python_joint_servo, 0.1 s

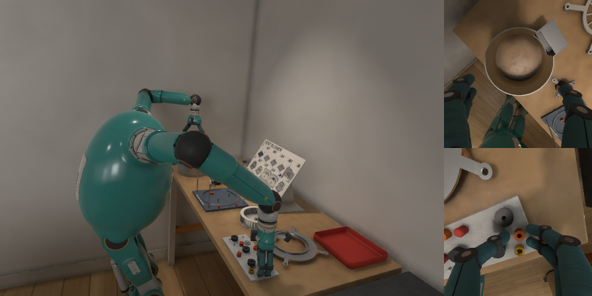R joints 77 108 -99 103 102 -53 116, 332 -546 28, 2 1 -100, -33 -94 -1, 24, tips 0 -21 145, 12 20 146, -12 20 147. L joints 100 105 -81 112 -72 88 -12, 381 418 225, 0 0 -100, 76 -65 1, 126, tips 0 75 145, 12 -74 147, -12 -74 147. Torso joints 468. Base. Camera -115 -1180 615, 39 89 -25, 92 -38 8
right.servo_j([1.342, 1.882, -1.720, 1.803, 1.779, -0.923, 2.030])
right.gripper.move(0.024)
right.move_thumb(0.000, -0.021, 0.145)
right.move_index(0.012, 0.020, 0.146)
right.move_middle(-0.012, 0.020, 0.147)
left.servo_j([1.747, 1.829, -1.416, 1.958, -1.265, 1.543, -0.207])
left.gripper.move(0.126)
left.move_thumb(0.000, 0.075, 0.145)
left.move_index(0.012, -0.074, 0.147)
left.move_middle(-0.012, -0.074, 0.147)
torso.move(0.468)
base.move(0.000, 0.000, 0.000)

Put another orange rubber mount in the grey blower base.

right.servo_j([1.337, 1.877, -1.721, 1.801, 1.776, -0.915, 2.032])
right.gripper.move(0.025)
right.move_middle(-0.012, 0.020, 0.146)
